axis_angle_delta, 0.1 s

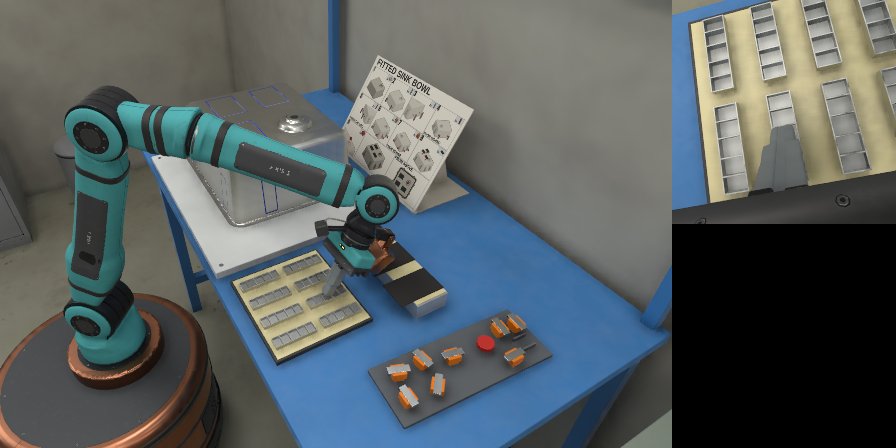R 384 -564 20, -48 12 -87, 24 97 0, 0. Base. Camera -126 -1105 794, 55 56 -63, 71 -70 0

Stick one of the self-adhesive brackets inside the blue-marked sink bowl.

position: -0.3 0.1 0.4; rotation: 0.28 0.96 -0.04 4.6; gripper: 0.1
base: 0.0 0.0 0.0
